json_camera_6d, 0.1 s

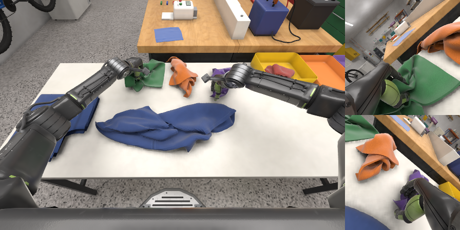R 204 -103 705, 0 58 82, 0 -82 58, 45, tips 15 17 124, 21 77 125, 4 77 125, -12 78 122, -27 80 109. L -165 -215 769, 5 29 95, -16 95 -28, 20, tips 15 -22 124, 21 -48 124, 4 -66 125, -13 -67 122, -28 -54 109. Base. Head 0 55. Camera 540, 0 -57 -82
{"right": {"position": [0.204, -0.103, 0.705], "rotation": [-1.000, -0.004, 0.002, 0.004, -0.818, 0.575], "gripper": 0.045, "thumb": [0.015, 0.017, 0.124], "index": [0.021, 0.077, 0.125], "middle": [0.004, 0.077, 0.125], "ring": [-0.012, 0.078, 0.122], "little": [-0.027, 0.080, 0.109]}, "left": {"position": [-0.165, -0.215, 0.769], "rotation": [0.985, 0.143, -0.095, -0.165, 0.945, -0.282], "gripper": 0.020, "thumb": [0.015, -0.022, 0.124], "index": [0.021, -0.048, 0.124], "middle": [0.004, -0.066, 0.125], "ring": [-0.013, -0.067, 0.122], "little": [-0.028, -0.054, 0.109]}, "base": [0.000, 0.000, 0.000], "head": [-0.001, 0.960]}

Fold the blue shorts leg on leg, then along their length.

{"right": {"position": [0.204, -0.101, 0.708], "rotation": [-1.000, -0.004, 0.002, 0.004, -0.817, 0.576], "gripper": 0.045, "thumb": [0.015, 0.017, 0.124], "index": [0.021, 0.077, 0.125], "middle": [0.004, 0.077, 0.125], "ring": [-0.012, 0.078, 0.122], "little": [-0.027, 0.081, 0.109]}, "left": {"position": [-0.166, -0.210, 0.776], "rotation": [0.985, 0.141, -0.094, -0.163, 0.945, -0.284], "gripper": 0.005, "thumb": [0.016, -0.034, 0.122], "index": [0.021, -0.044, 0.122], "middle": [0.004, -0.061, 0.124], "ring": [-0.013, -0.064, 0.121], "little": [-0.028, -0.054, 0.109]}, "base": [0.000, 0.000, 0.000], "head": [-0.001, 0.959]}
